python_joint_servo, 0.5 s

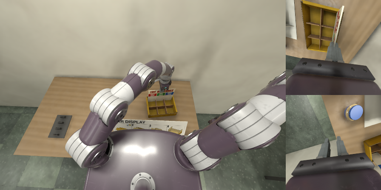R joints 57 28 34 118 -11 0 -37, 207 -413 160, 0 0 -100, 16 99 0, 24. L joints -37 56 25 50 0 49 -46, 479 -124 178, 0 0 -100, 99 13 0, 2. Torso joints 850. Base. Camera 9 -1 909, 51 2 -86, 3 -100 0
right.servo_j([0.990, 0.492, 0.597, 2.057, -0.192, -0.006, -0.640])
right.gripper.move(0.024)
left.servo_j([-0.641, 0.972, 0.444, 0.867, -0.004, 0.859, -0.801])
left.gripper.move(0.002)
torso.move(0.850)
base.move(0.000, 0.000, 0.000)

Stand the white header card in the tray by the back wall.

left.servo_j([-0.640, 1.000, 0.441, 0.850, -0.004, 0.848, -0.801])
left.gripper.move(0.003)
